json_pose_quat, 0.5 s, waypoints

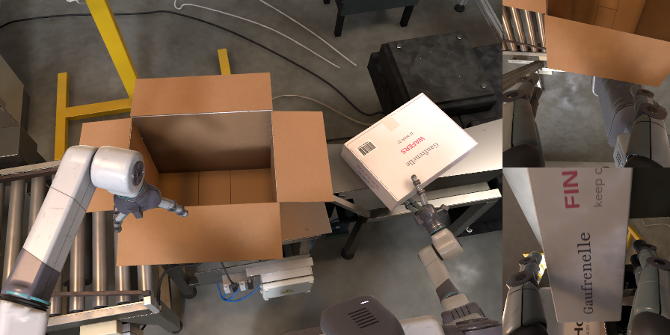R 618 -456 45, 97 26 0, 0 0 -100, 126, tips 0 -75 146, 12 74 147, -12 74 147. L 442 351 574, 0 0 -100, 0 -100 0, 126, tips 0 75 145, 12 -74 147, -12 -74 147. Camera 38 156 1523, 46 -5 -89, -16 -99 -3
{"right": {"position": [0.618, -0.456, 0.045], "rotation": [0.561, -0.560, 0.431, -0.430], "gripper": 0.126, "thumb": [0.000, -0.075, 0.146], "index": [0.012, 0.074, 0.147], "middle": [-0.012, 0.074, 0.147]}, "left": {"position": [0.442, 0.351, 0.574], "rotation": [0.001, 1.000, 0.000, -0.002], "gripper": 0.126, "thumb": [0.000, 0.075, 0.145], "index": [0.012, -0.074, 0.147], "middle": [-0.012, -0.074, 0.147]}}

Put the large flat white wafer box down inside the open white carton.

{"right": {"rotation": [0.561, -0.561, 0.432, -0.430], "gripper": 0.102, "thumb": [0.000, -0.060, 0.146], "index": [0.012, 0.057, 0.147], "middle": [-0.012, 0.057, 0.147]}, "left": {"position": [0.443, 0.351, 0.574]}}
